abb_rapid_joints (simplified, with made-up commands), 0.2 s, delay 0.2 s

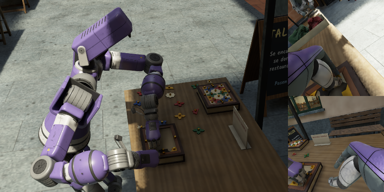R joints 162 125 -128 116 -70 70 -172, 336 -346 212, -5 71 -70, 100 6 0, 15, tips 15 26 124, 15 68 125, 6 44 74, -10 40 66. L joints 97 18 -102 114 58 -46 22, 331 -127 72, 0 0 -100, -13 99 0, 1, tips 16 -35 124, 16 -57 126, 7 -45 63, -10 -43 56. Torso joints 472. Base. Camera 438 -1413 1135, -8 85 -51, 100 4 -9
T_ROB_R: MoveAbsJ [162.4,125.1,-128.5,116.0,-69.7,70.1,-171.7], v10, fine, tool0;
T_ROB_R: g_MoveTo 14.8;
T_ROB_R: Set_thumb [15.1,25.9,124.4];
T_ROB_R: Set_index [15.5,67.7,125.4];
T_ROB_R: Set_middle [6.5,43.7,74.1];
T_ROB_R: Set_ring [-10.0,40.2,65.7];
T_ROB_L: MoveAbsJ [97.3,18.0,-101.8,113.6,58.2,-46.0,22.3], v10, fine, tool0;
T_ROB_L: g_MoveTo 1.1;
T_ROB_L: Set_thumb [15.6,-34.9,124.1];
T_ROB_L: Set_index [15.8,-56.8,126.1];
T_ROB_L: Set_middle [6.8,-45.3,62.6];
T_ROB_L: Set_ring [-9.9,-43.0,55.5];
Set_torso [471.9];
Set_base [0.0,0.0,0.0];

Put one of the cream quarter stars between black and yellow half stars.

T_ROB_R: g_MoveTo 14.4;
T_ROB_R: Set_thumb [14.8,25.8,124.4];
T_ROB_R: Set_index [15.3,68.1,125.3];
T_ROB_R: Set_middle [6.4,43.8,74.3];
T_ROB_R: Set_ring [-9.9,40.3,65.4];
T_ROB_L: MoveAbsJ [97.0,18.0,-102.0,113.2,58.2,-45.6,21.8], v20, fine, tool0;
T_ROB_L: g_MoveTo 0.2;
T_ROB_L: Set_thumb [16.2,-43.5,121.7];
T_ROB_L: Set_index [17.0,-47.7,123.3];
T_ROB_L: Set_middle [6.7,-44.8,62.7];
T_ROB_L: Set_ring [-9.8,-42.2,56.3];
Set_base [-0.1,0.0,0.0];
